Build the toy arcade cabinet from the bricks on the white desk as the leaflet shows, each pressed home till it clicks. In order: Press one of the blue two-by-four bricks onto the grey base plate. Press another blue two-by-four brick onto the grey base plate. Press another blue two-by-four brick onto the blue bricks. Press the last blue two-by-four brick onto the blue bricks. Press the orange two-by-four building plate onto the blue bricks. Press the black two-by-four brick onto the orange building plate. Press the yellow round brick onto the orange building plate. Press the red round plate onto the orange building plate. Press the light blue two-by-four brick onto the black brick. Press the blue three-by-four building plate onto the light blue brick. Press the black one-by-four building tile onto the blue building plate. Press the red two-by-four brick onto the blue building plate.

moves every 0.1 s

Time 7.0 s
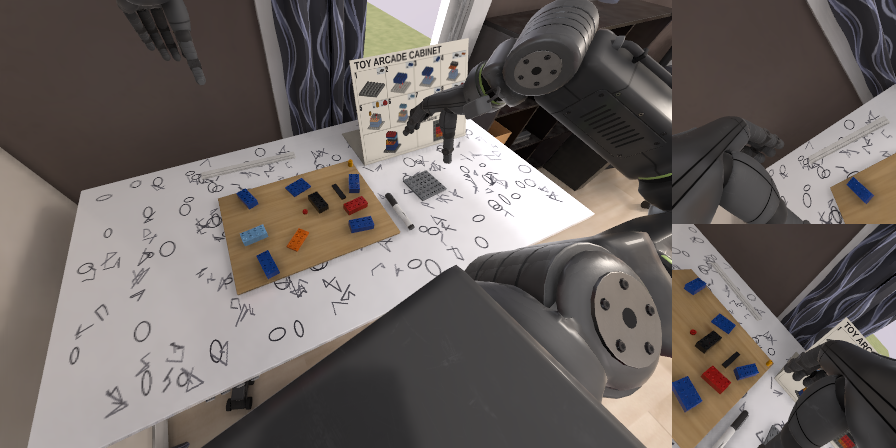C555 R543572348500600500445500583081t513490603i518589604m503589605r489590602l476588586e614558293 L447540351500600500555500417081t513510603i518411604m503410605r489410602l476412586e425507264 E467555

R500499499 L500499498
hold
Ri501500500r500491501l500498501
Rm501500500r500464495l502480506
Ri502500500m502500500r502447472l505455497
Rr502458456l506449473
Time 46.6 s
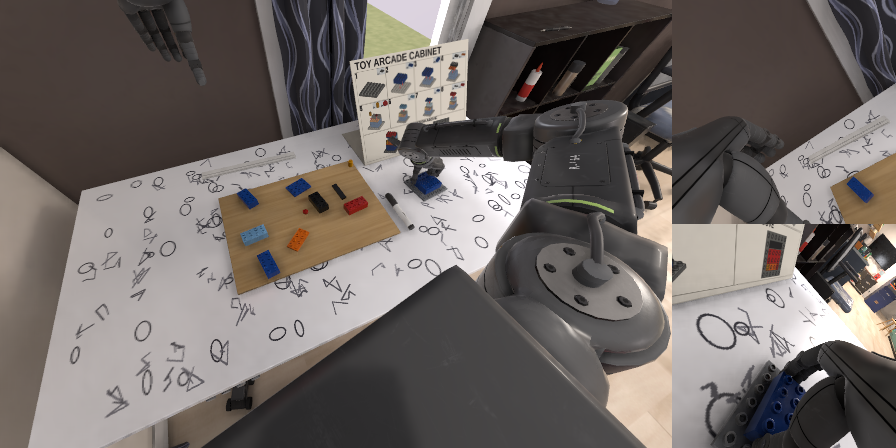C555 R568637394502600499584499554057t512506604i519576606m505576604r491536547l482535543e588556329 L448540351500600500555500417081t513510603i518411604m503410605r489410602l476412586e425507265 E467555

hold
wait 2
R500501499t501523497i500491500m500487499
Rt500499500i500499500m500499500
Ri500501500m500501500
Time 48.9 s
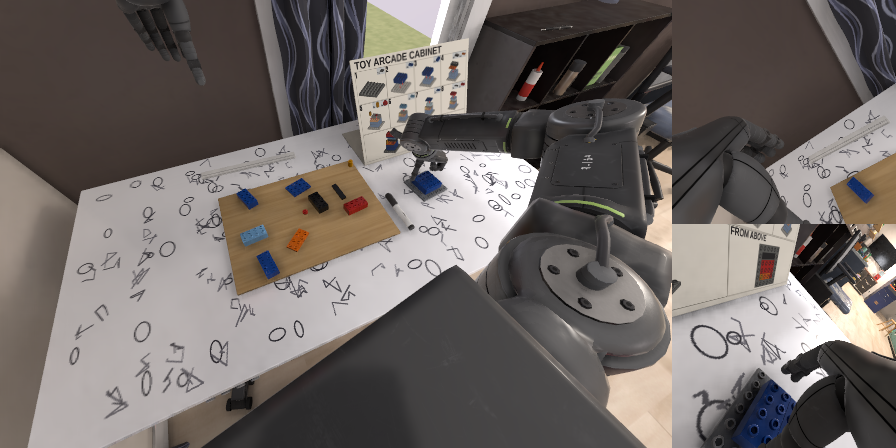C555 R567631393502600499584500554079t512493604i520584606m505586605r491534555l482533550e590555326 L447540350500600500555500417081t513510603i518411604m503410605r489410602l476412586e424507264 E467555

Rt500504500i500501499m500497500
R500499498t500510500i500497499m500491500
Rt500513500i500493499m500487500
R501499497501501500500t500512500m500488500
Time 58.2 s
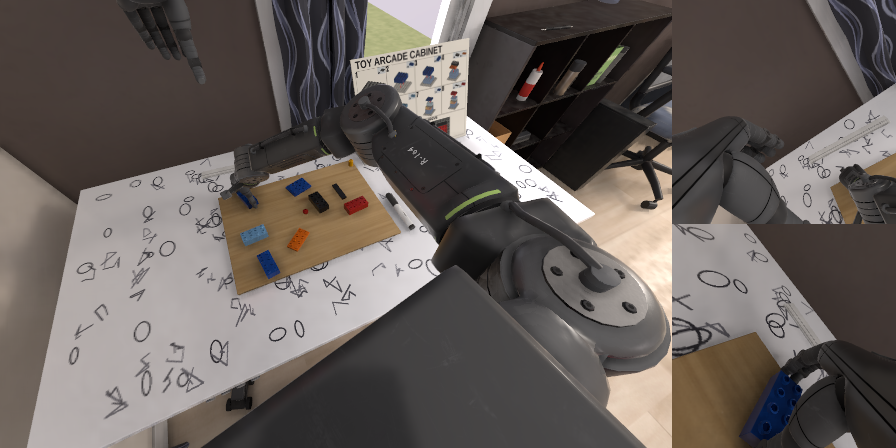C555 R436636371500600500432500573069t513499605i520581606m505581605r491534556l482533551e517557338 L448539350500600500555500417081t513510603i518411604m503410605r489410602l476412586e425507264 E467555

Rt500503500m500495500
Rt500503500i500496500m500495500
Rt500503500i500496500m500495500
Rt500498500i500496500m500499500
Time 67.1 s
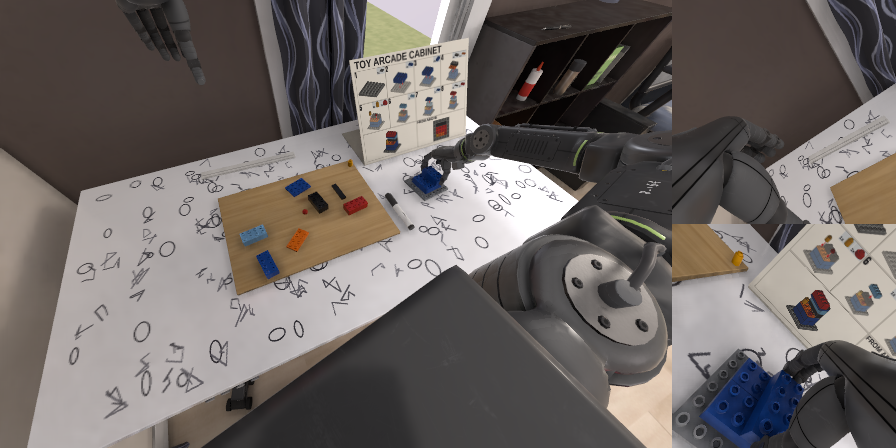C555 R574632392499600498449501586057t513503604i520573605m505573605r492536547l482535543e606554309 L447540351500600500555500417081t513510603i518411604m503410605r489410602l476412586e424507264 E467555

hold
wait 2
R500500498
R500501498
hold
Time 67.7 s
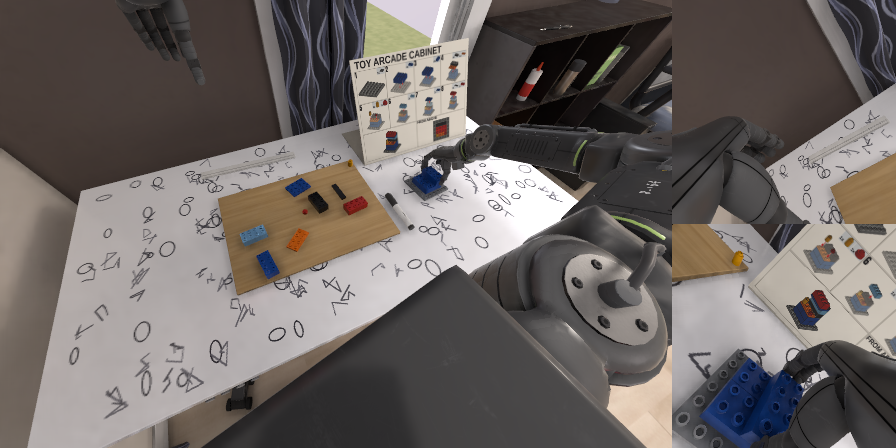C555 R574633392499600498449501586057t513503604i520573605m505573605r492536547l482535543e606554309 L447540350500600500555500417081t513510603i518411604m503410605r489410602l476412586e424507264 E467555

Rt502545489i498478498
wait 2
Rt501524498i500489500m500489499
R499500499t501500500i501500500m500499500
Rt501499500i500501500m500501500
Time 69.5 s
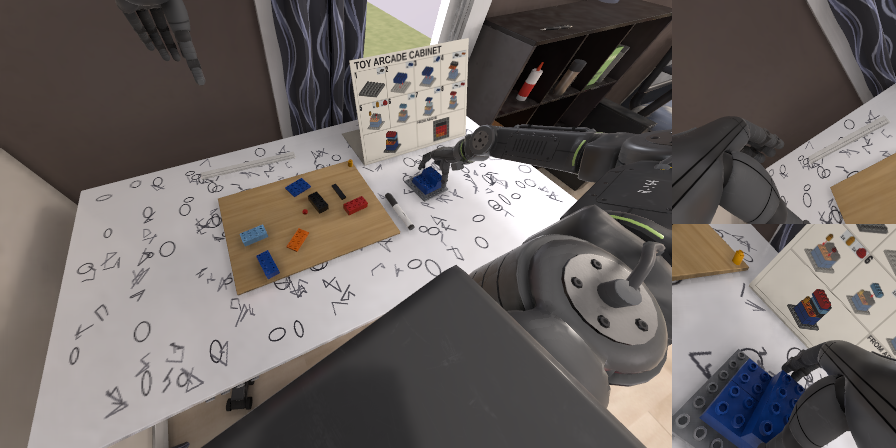C555 R574633392499600498449501586081t513492604i520587605m505587605r492534555l482533550e605554310 L447540351500600500555500417081t513510603i518411604m503410605r489410602l476412586e424507264 E467555

hold
hold
R500494498
R500489498
R500480499
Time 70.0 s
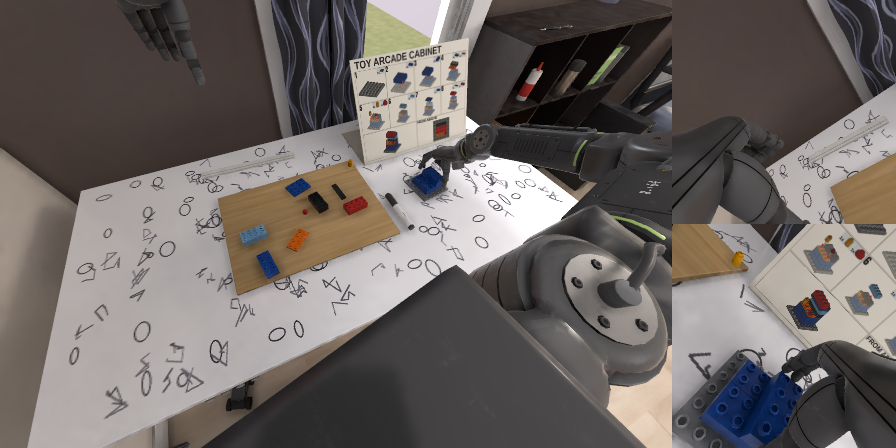C555 R574632392498600498449501586081t513492604i520587605m505587605r492533556l482533550e606554309 L447540351500600500555500417081t513510603i518411604m503410605r489410602l476412586e424507264 E467555

R499473498
R492465494
R483463487
R469471478
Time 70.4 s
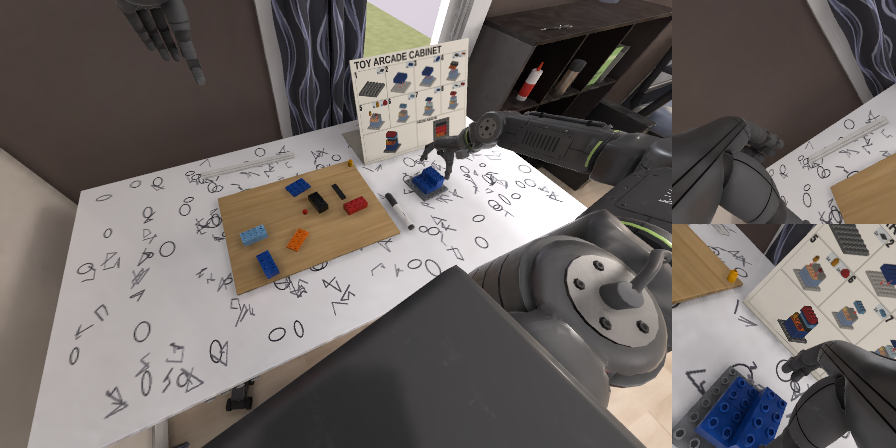C555 R572622390499600498449501586081t513492604i520587605m505586605r492533556l482533550e608554305 L447540350500600500555500417081t513510603i518411604m503410605r489410602l476412586e424507264 E467555

R458484469
R449495465
R445500464
R444501464500499500500
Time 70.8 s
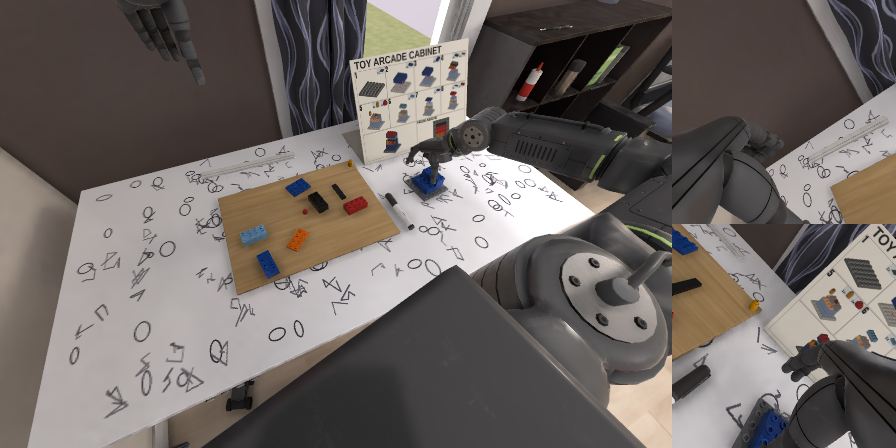C555 R557618380499600499449501586081t513492604i520587605m505586605r492533556l482533550e610554302 L447540351500600500555500417081t513510603i518411604m503410605r489410602l476412586e424507264 E467555

R444501463
R443500463
R442500463500499501500
R441500463
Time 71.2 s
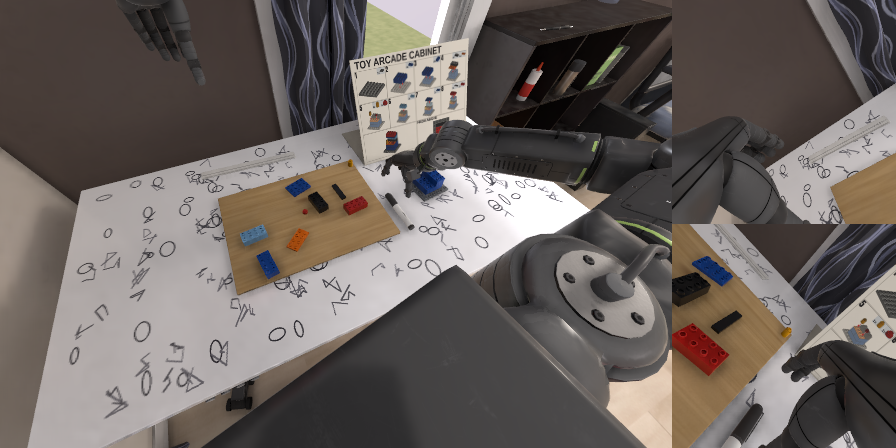C555 R541619370500600499448501586081t513492604i520587605m505586605r492533556l482533550e608553305 L447540351500600500555500417081t513510603i518411604m503410605r489410602l476412586e424507264 E467555

R440500463
R441500463500499500500
R442500464
R443501463e463497542
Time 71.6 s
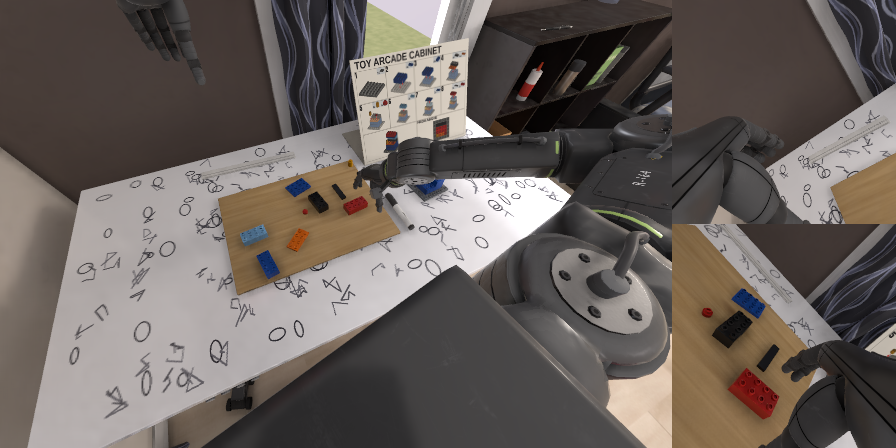C555 R519619356500600499448501585081t513492604i520587605m505586605r492533556l482533550e601553316 L447540351500600500555500417081t513510603i518411604m503410605r489410602l476412586e425507264 E467555

R444502463
R444501463500499500500
R444501464e443499542
R444500464
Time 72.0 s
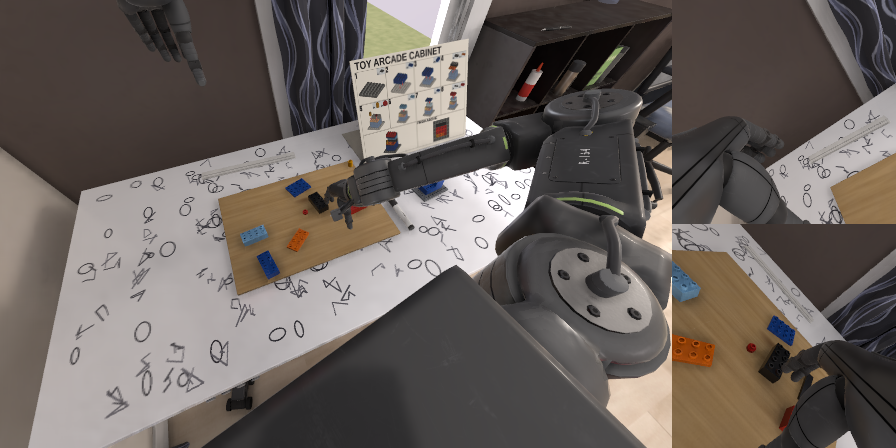C555 R500620344500600499447501585081t513492604i520587605m505586605r492533556l482533550e585552330 L448540351500600500555500417081t513510603i518411604m503410605r489410602l476412586e425507264 E467555

R444500465501499500500
R443500464
R443500462e421500524
R445501464e417488518
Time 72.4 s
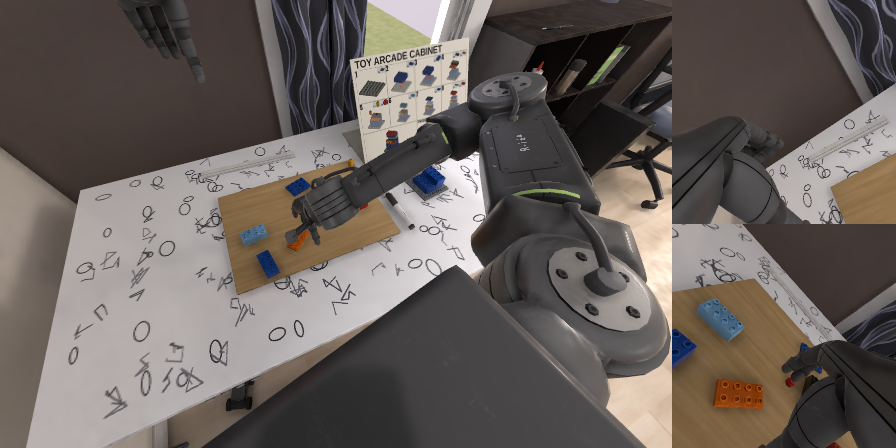C555 R481620333500600500446500584081t513492604i520587605m505586605r492533556l482533550e561553341 L448539351500600500555500417081t513510603i518411604m503410605r489410602l476412586e425507264 E467555

R448502467e417478510
R453504471e422476502
R459507474e430478496
R468514479e443486493
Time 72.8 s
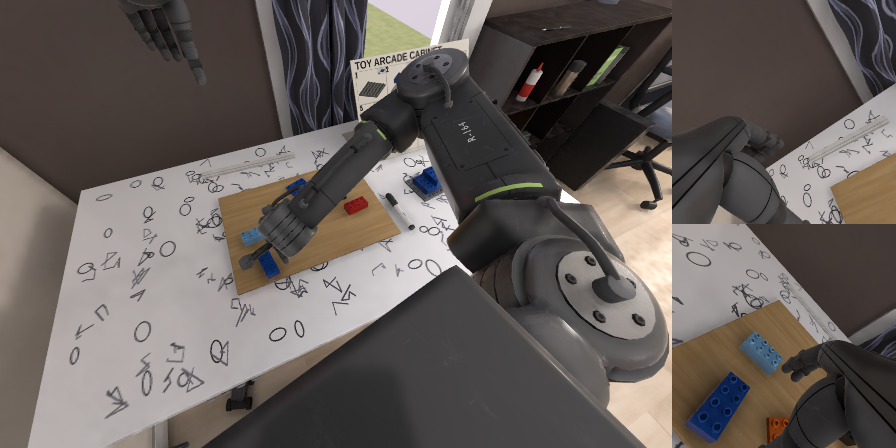C555 R466622323500600500446500584081t513492604i520587605m505586605r492533556l482533550e535546342 L448540351500600500555500417081t513510603i518411604m503410605r489410602l476412586e425507264 E467555

R478521485e455494492
R488526492
R495527496
R499524498
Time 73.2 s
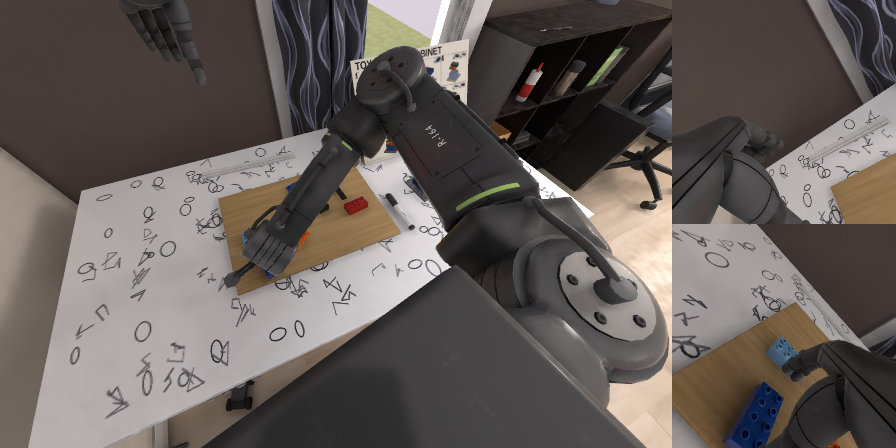C555 R460630319500600500446500584081t513492604i520587605m505586605r492533556l482533550e523547340 L448540351500600500555500417081t513510603i518411604m503410605r489410602l476412586e425507264 E467555

R500520498e494513499
R500515498
R500511498
hold
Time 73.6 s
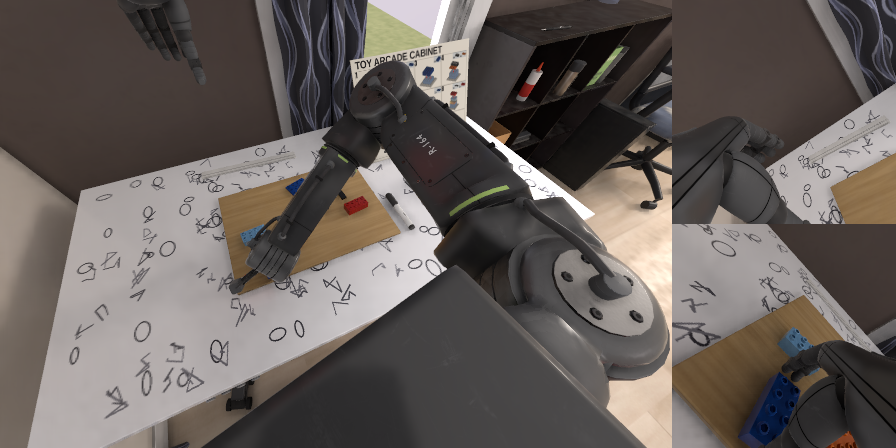C555 R460636319500600500446500584081t513492604i520587605m505586605r492533556l482533550e521551340 L448540351500600500555500417081t513510603i518411604m503410605r489410602l476412586e425507264 E467555

hold
hold
hold
Rt500508500i500493500m500495500
hold
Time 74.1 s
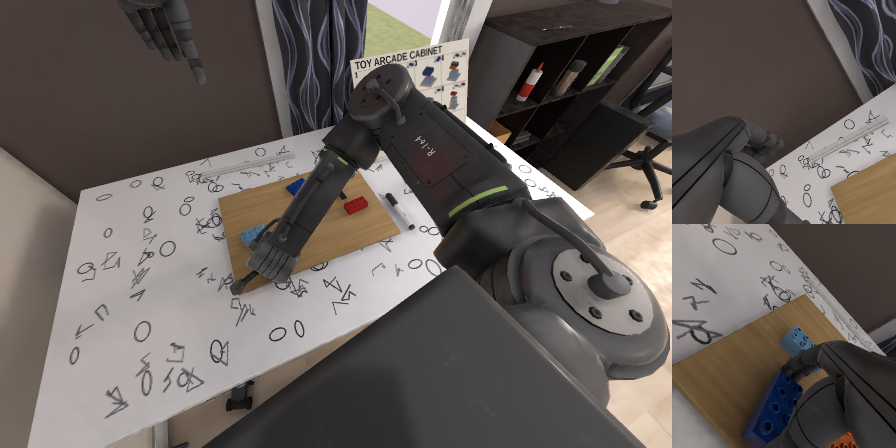C555 R460636319500600500446500584074t513497604i520582605m505584605r492533556l482533550e521551340 L448540351500600500555500417081t513510603i518411604m503410605r489410602l476412586e425507264 E467555

Rt500507500i500494500m500495500
Rt500507500i500494500m500495500
Rt500507500i500493500m500495500
Rt500506500i500494500m500495500
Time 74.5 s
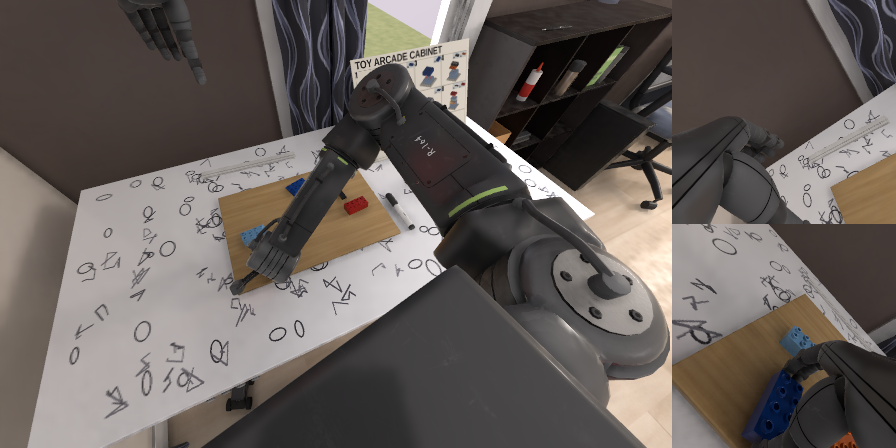C555 R460636319500600500446500584061t513503604i520576605m505578605r492533556l482533550e521551340 L448540351500600500555500417081t513510603i518411604m503410605r489410602l476412586e425507264 E467555

Rt500501500i500499500m500495500
Rt500503500i500498500m500499500
Rt501520499i499490500m500493499r500500499l500500499
Rt502536494i499481499m500485498r500500497l500500498
Rt504546488i498475498m500479496
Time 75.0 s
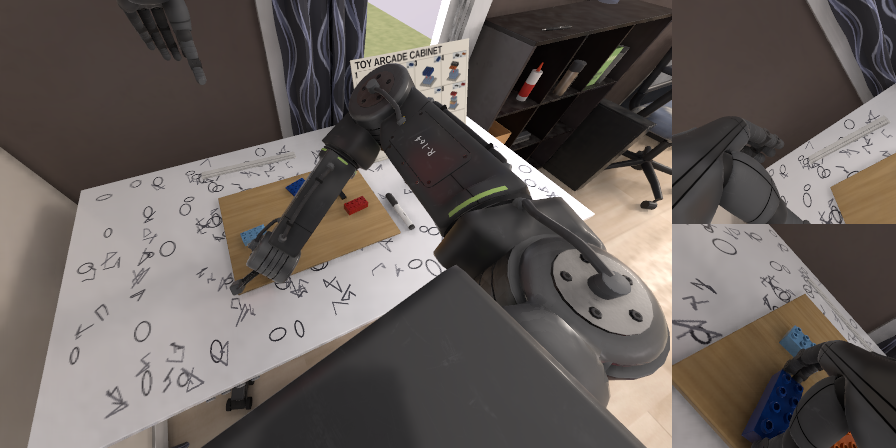C555 R460636319500600500446500584058t513505604i520576605m505576605r492534554l482533549e521551340 L448540351500600500555500417081t513510603i518411604m503410605r489410602l476412586e425507264 E467555

Rm500478496r500500497l500500498
Rt504546486i498474496m499477495l500500498
Ri498474496r500500498
Rr500500498l501500498
hold
Rr500500498l500500498
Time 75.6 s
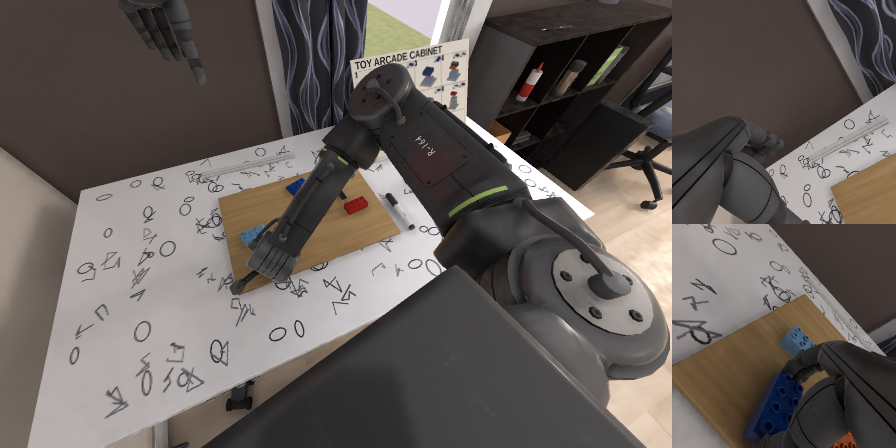C555 R460636319500600500446500584057t512505605i520575605m505575605r492533550l483533545e521551340 L448540351500600500555500417081t513510603i518411604m503410605r489410602l476412586e425507264 E467555

hold
hold
R500495499
R501490499r500501499l500501499
R502482501
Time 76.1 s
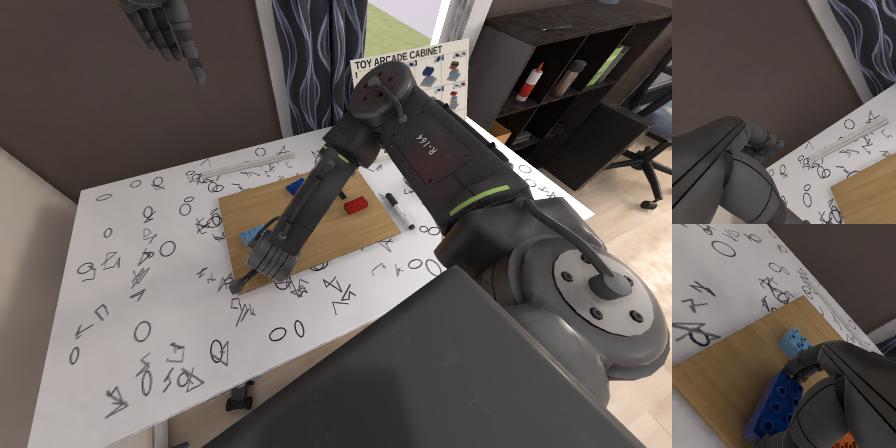C555 R460634319500600500446500584057t512505605i520575605m505575605r492534548l482534544e521550340 L448540351500600500555500417081t513510603i518411604m503410605r489410602l476412586e425507264 E467555

R504475502
R514472507e521477504
R526472513m500478496r499501499l500501499
R539480521
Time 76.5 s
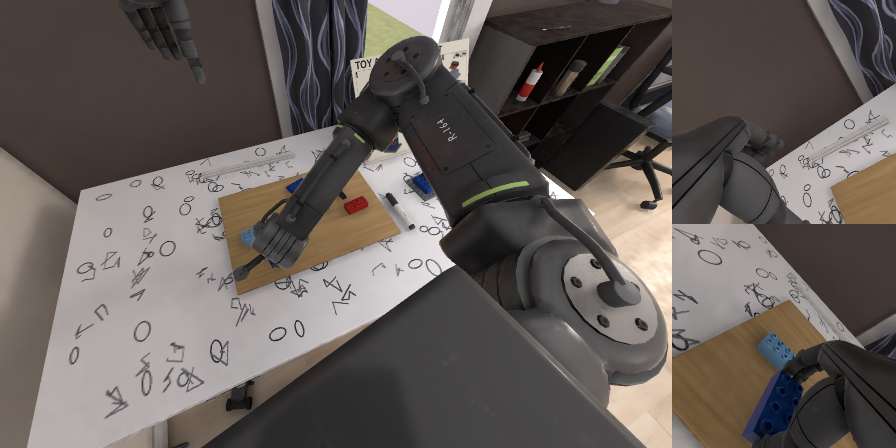C555 R464627321500600500446500584057t512505605i520575605m505575605r492534548l482534543e528544341 L448539351500600500555500417081t513510603i518411604m503410605r489410602l476412586e425507264 E467555

R548487529e561485504
R553493534500501500500e574494501
R557495536e587507494
R558496536499502499500e595521485
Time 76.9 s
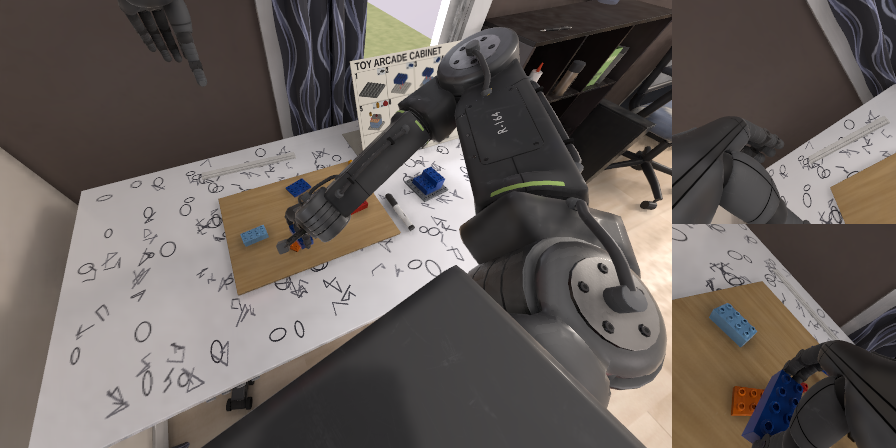C555 R482623333499600500447500585057t512505605i520575605m505575605r491535547l482535543e551541342 L448540351500600500555500417081t513510603i518411604m503410605r489410602l476412586e425507264 E467555

R559498535e595528475
R558498534e588527467
R559499534501501500500
R558498533501502500500
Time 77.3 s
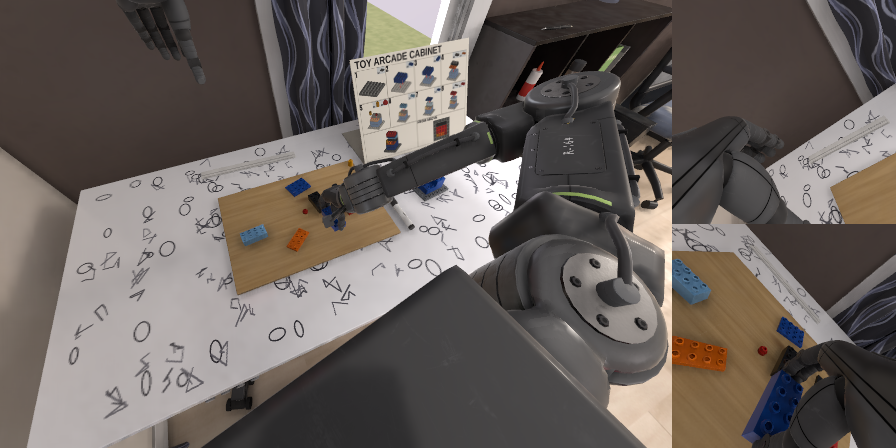C555 R501623345500600499448501585057t512505605i520575605m505575605r491535547l482535543e581549332 L448539351500600500555500417081t513510603i518411604m503410605r489410602l476412586e425507264 E467555

R557498533
R555497534
R555497535500501499500
R557498535500502499500
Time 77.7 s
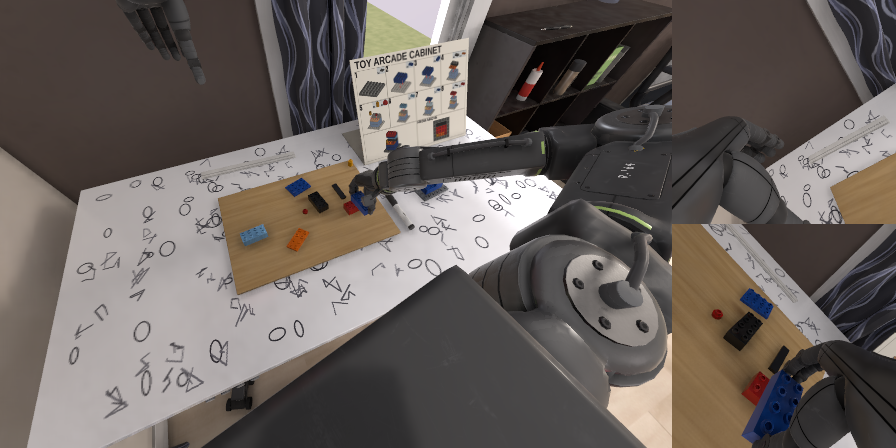C555 R520622357500600499449501586057t512505605i520575605m505575605r491535547l482535543e599552318 L448539351500600500555500417081t513510603i518411604m503410605r489410602l476412586e425507264 E467555

R558499535
R558498535
R556497535
R554497534
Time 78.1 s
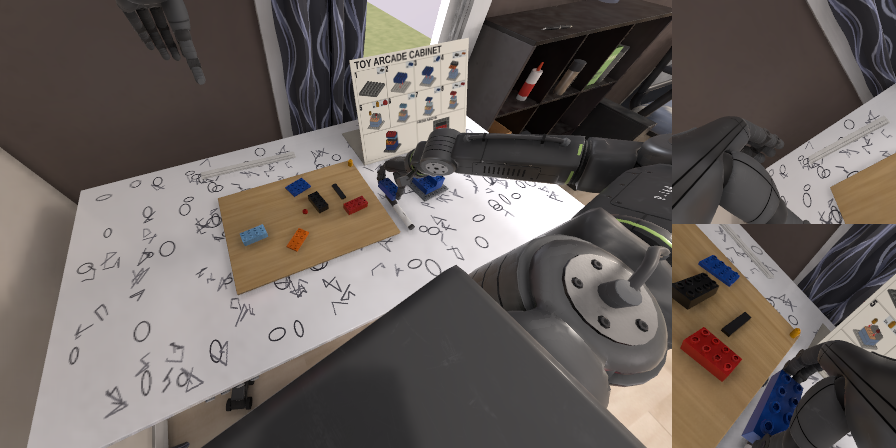C555 R539622369500600498450502587057t512505605i520575605m505575605r491535547l482535543e607554307 L447539351500600500555500417081t513510603i518411604m503410605r489410602l476412586e424507264 E467555

R551498532501501500500
R547500529
R543501527
R539501524
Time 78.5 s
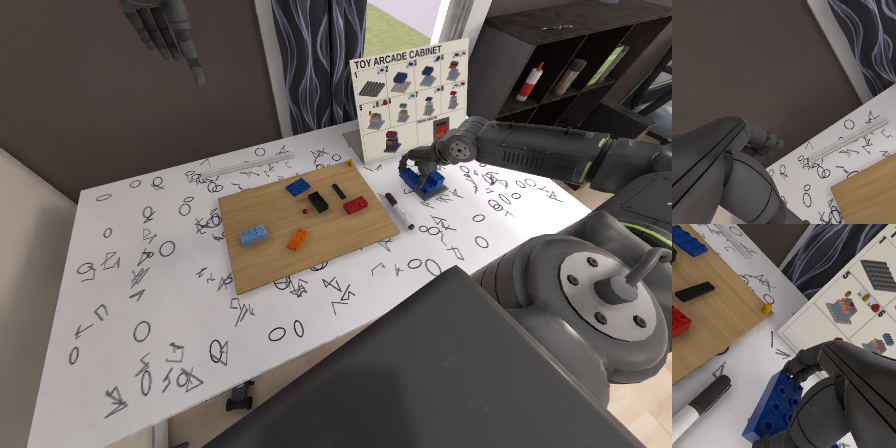C555 R555622379500600498451501587057t512505605i520575605m505575605r491535547l482535543e609554303 L447539351500600500555500417081t513510603i518411604m503410605r489410602l476412586e424507264 E467555

R536502521
R531506516
R526511512
R517515507
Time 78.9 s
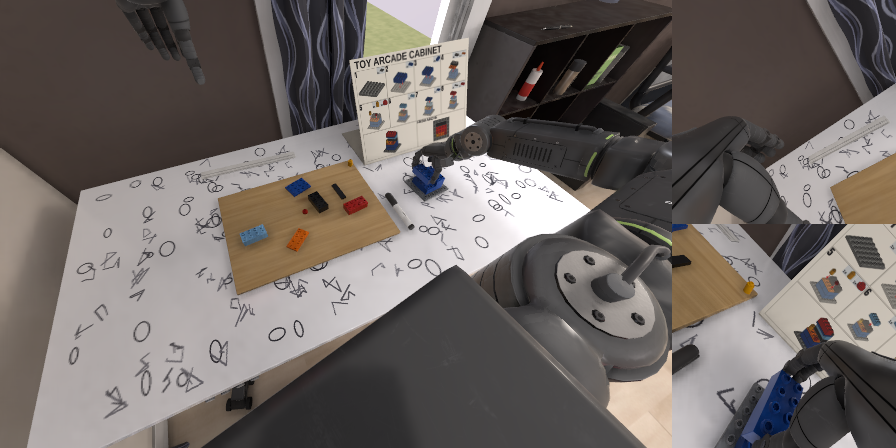C555 R565625385500600499451501587057t512505605i520575605m505575605r491535547l482535543e609553304 L447539351500600500555500417081t513510603i518411604m503410605r489410602l476412586e424507264 E467555

R509516504
R503513501t506546486r500501500
R500509499
R499505498
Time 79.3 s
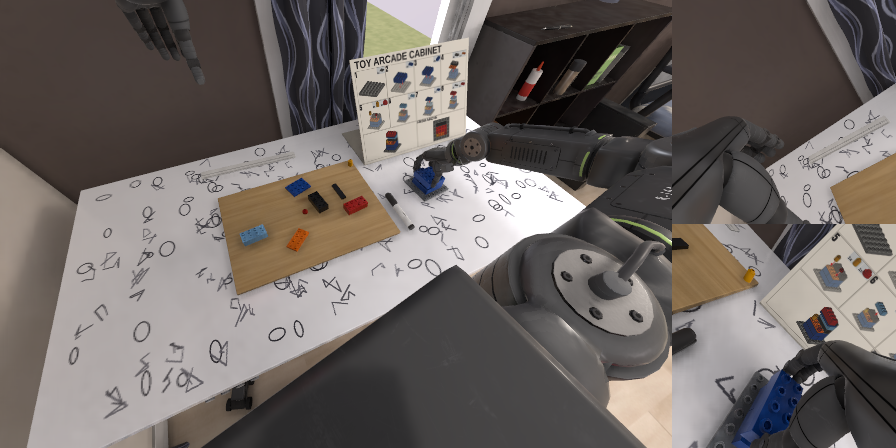C555 R566629386500600499451501587057t514505605i520575605m505575605r491536547l482535543e608553306 L447539351500600500555500417081t513510603i518411604m503410605r489410602l476412586e424507264 E467555

hold
hold
hold
R501499501500498500500
R503500503501497499500t503546486
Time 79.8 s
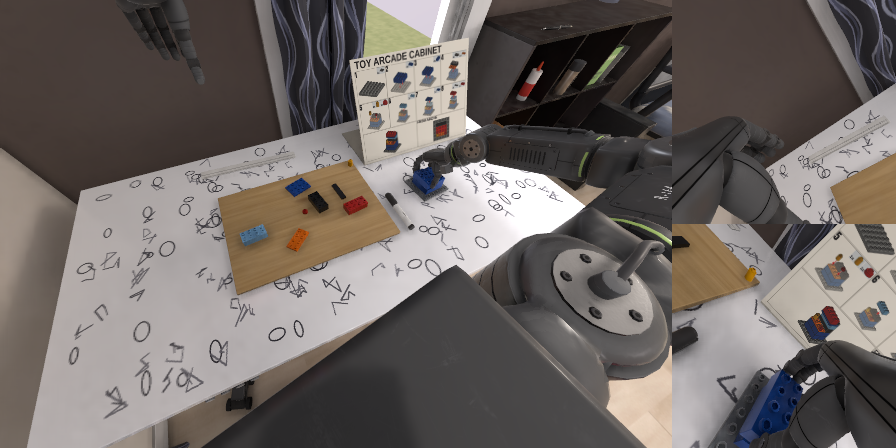C555 R566630386500600499450501587057t514505605i520575605m505575605r491536547l482535543e608553306 L447539351500600500555500417081t513510603i518411604m503410605r489410602l476412586e424507264 E467555

hold
R503501501
hold
hold
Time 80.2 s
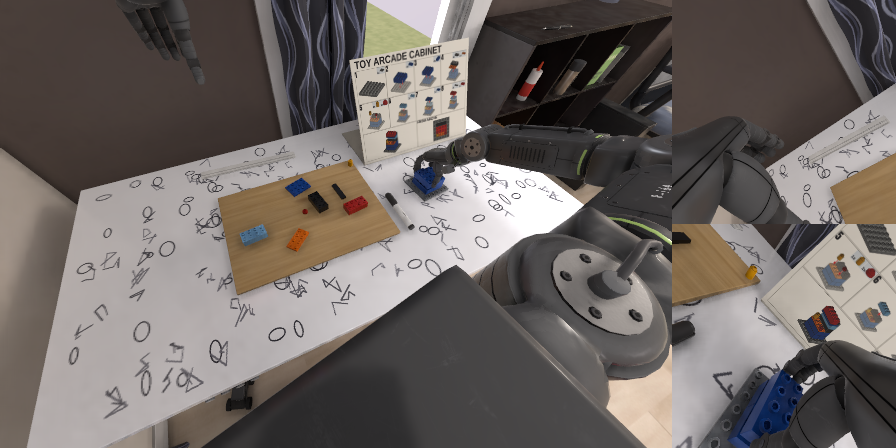C555 R567630387501600500448501586057t514505605i520575605m505575605r491536547l482535543e607553307 L447539351500600500555500417081t513510603i518411604m503410605r489410602l476412586e424507264 E467555

R500499499
hold
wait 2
Rt502546486i498475497
R500500499
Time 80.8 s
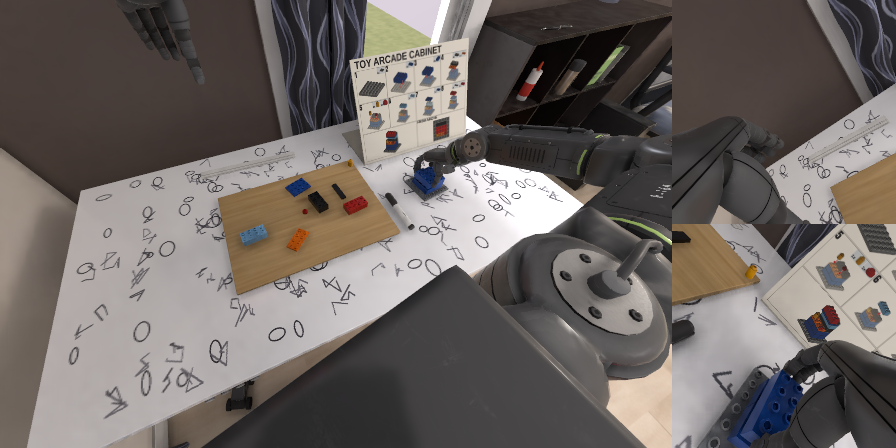C555 R567631387501600500449501586057t513505605i520575605m505575605r491536547l482535543e607553307 L447539351500600500555500417081t513510603i518411604m503410605r489410602l476412586e424507264 E467555

R499501499
R499502500
R499503500
R500505499
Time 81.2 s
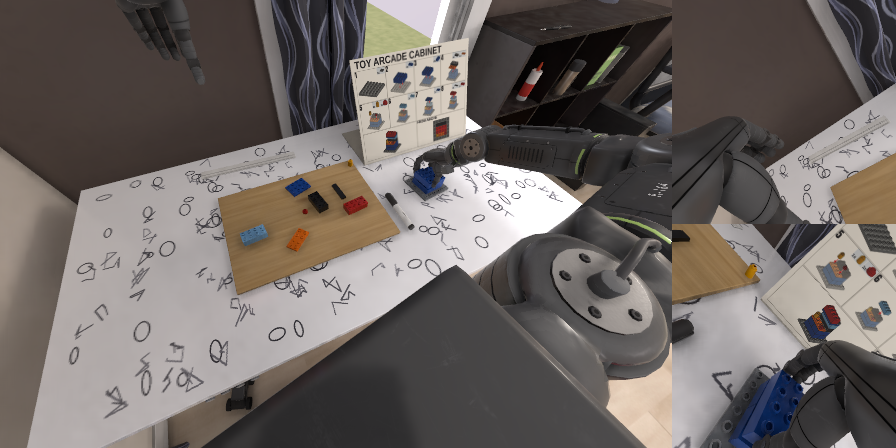C555 R567631388501600500449501586057t512505605i520574605m505575605r491536547l482535543e607553308 L447539351500600500555500417081t513510603i518411604m503410605r489410602l476412586e424507264 E467555

R500507498
R500508498
R500510498
R500511498
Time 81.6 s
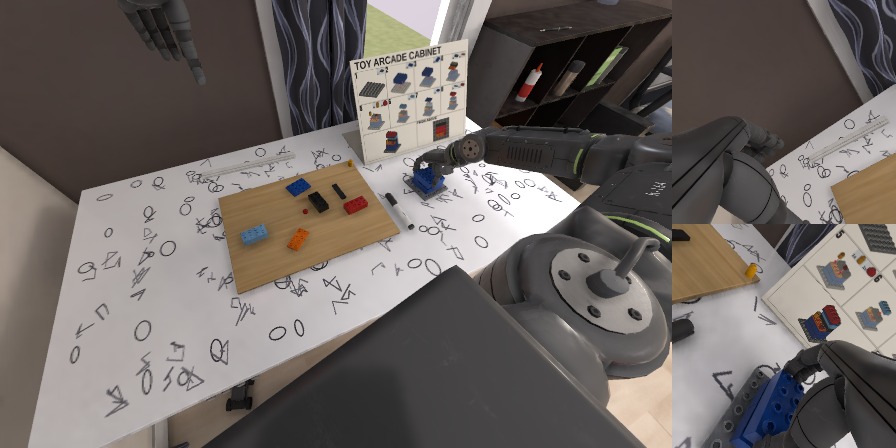C555 R567632389501600500449500586057t511505604i520575605m505575605r491536547l482535543e607554309 L447539351500600500555500417081t513510603i518411604m503410605r489410602l476412586e425507265 E467555

R500513498
R500514498
R500515498
hold
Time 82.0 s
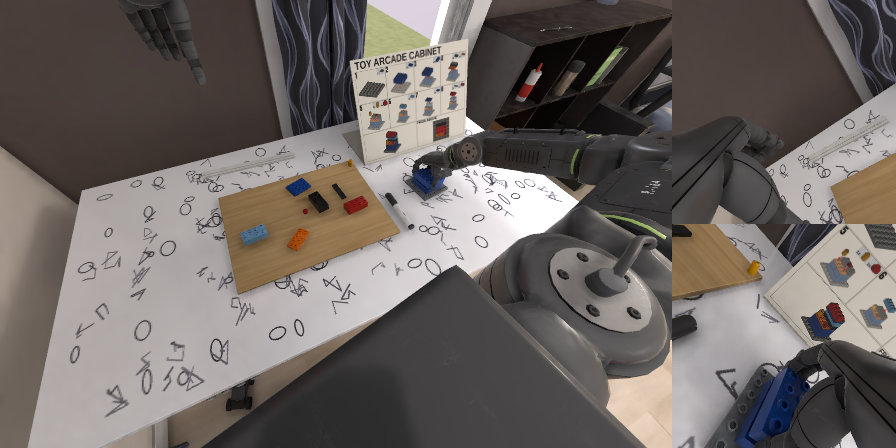C555 R567634388501600500449500586051t510509604i520572605m505572605r491536547l482535543e606554310 L447540351500600500555500417081t513510603i518411604m503410605r489410602l476412586e425507265 E467555

hold
Rt506545484i498474496m500479495
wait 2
R501504497
R501501497499499500500
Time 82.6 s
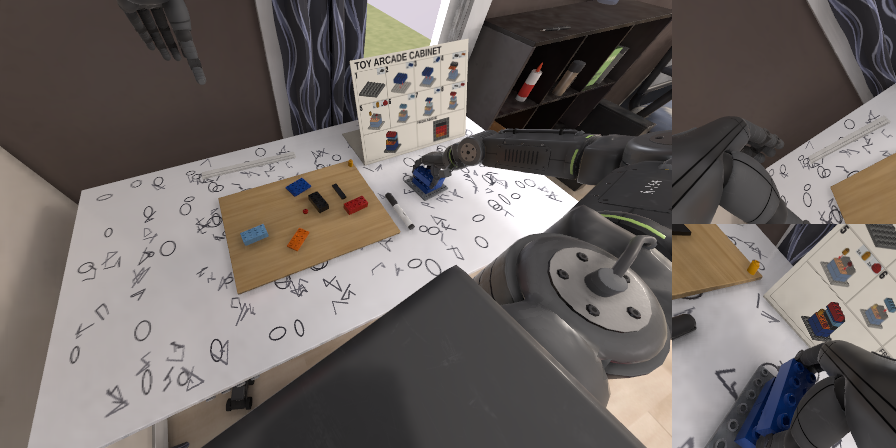C555 R567634388501600501449500586049t510510604i520571605m505571605r491536547l482535543e606554310 L448539351500600500555500417081t513510603i518411604m503410605r489410602l476412586e425507265 E467555

R500498497
R500496498499500500500
R501495497500504501500
R501496497500508501500
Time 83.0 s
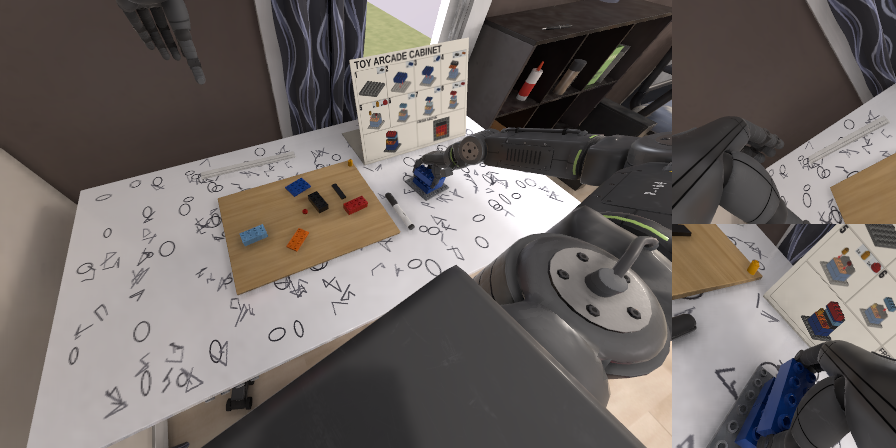C555 R567633387501600500449501586048t509510604i521571605m506571605r491536547l482535543e607553308 L447539351500600500555500417081t513510603i518411604m503410605r489410602l476412586e424507264 E467555

R501497497
hold
hold
R500499499500501500500
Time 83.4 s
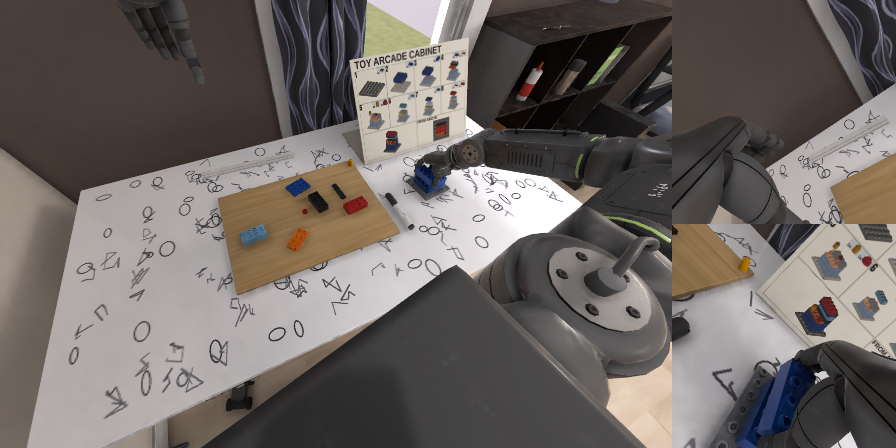C555 R568633387500600500455500589048t509510604i521571605m506571605r491536547l482535543e607553307 L447539351500600500555500417081t513510603i518411604m503410605r489410602l476412586e424507264 E467555

Rt508545484m499478494
R499498498
R499498498
hold
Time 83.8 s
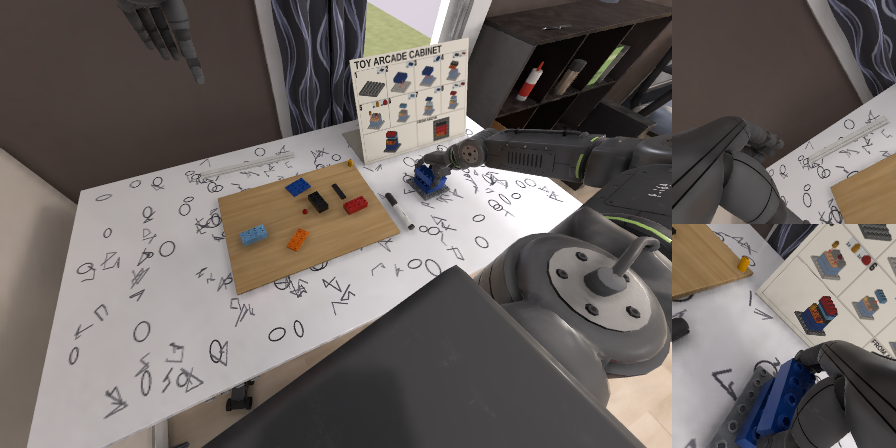C555 R568633387500600500455500589048t510510604i521571605m506571605r491536547l482535543e607553307 L447539351500600500555500417081t513510603i518411604m503410605r489410602l476412586e424507264 E467555

hold
R500501499
R500503499
hold
R500501499
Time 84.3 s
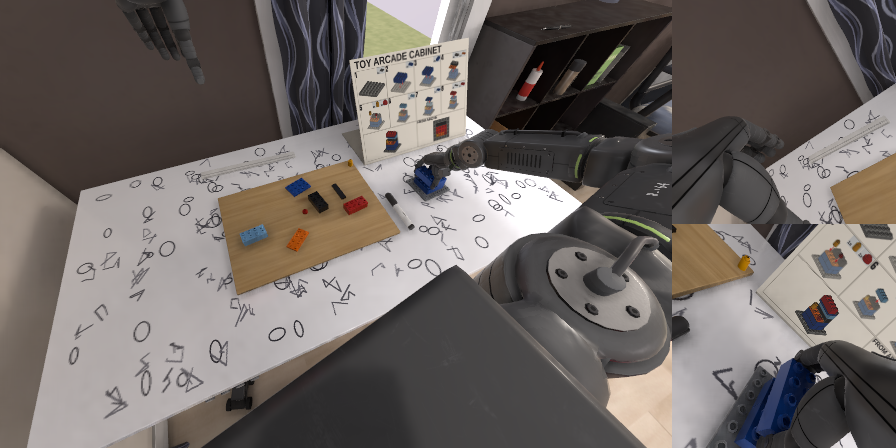C555 R568633387500600500455500589048t510510604i521571605m505571605r491536547l482535543e607553307 L447539351500600500555500417081t513510603i518411604m503410605r489410602l476412586e424507264 E467555

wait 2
Rt506535491i498481498m499483496
Rt502513499i499493500m500494499
Rt500499500i500501500m500501500
Rt500499500m500502500
Rt500498500i500501500m500503500
